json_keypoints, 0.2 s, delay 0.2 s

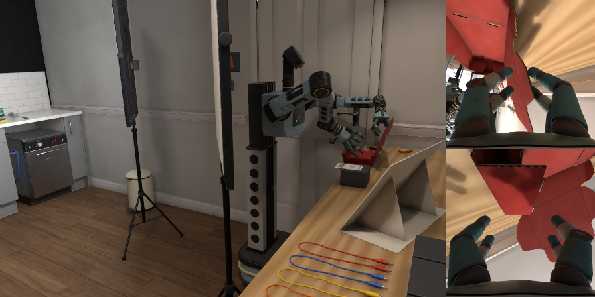R 432 27 940, 71 37 -60, -9 89 44, 95, tips 19 -55 131, 19 56 131, -19 56 131, -19 -55 131. L 499 313 961, 21 -70 -69, 94 35 -7, 22, tips 19 19 131, 19 -20 131, -19 -20 131, -19 20 131. Base. Camera 742 -1769 1392, -52 82 -25, 85 53 -4
{"right": {"points": [346.6, -17.3, 1012.4, 437.0, -23.9, 914.9, 426.3, 78.7, 966.0], "thumb": [18.5, -55.5, 131.1], "index": [18.6, 55.7, 131.2], "middle": [-18.6, 55.9, 130.5], "ring": [-18.6, -55.4, 130.9]}, "left": {"points": [474.7, 396.5, 1043.0, 519.2, 320.2, 959.1, 479.6, 305.5, 962.1], "thumb": [18.7, 18.7, 131.1], "index": [18.6, -19.8, 131.2], "middle": [-18.6, -19.7, 130.9], "ring": [-18.6, 19.6, 131.3]}, "base": [0.0, 0.0, 0.000]}

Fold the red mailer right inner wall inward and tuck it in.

{"right": {"points": [346.0, -20.4, 1012.4, 436.2, -24.4, 914.6, 425.3, 77.1, 968.5], "thumb": [18.6, -56.2, 131.2], "index": [18.6, 56.0, 131.2], "ring": [-18.6, -55.1, 130.9]}, "left": {"points": [476.4, 397.5, 1042.9, 513.3, 318.8, 959.0, 487.6, 309.1, 961.3], "thumb": [18.8, 10.7, 131.1], "index": [18.6, -12.0, 131.2], "middle": [-18.6, -11.9, 130.9], "ring": [-18.6, 10.4, 131.4]}, "base": [0.1, 0.1, 0.000]}
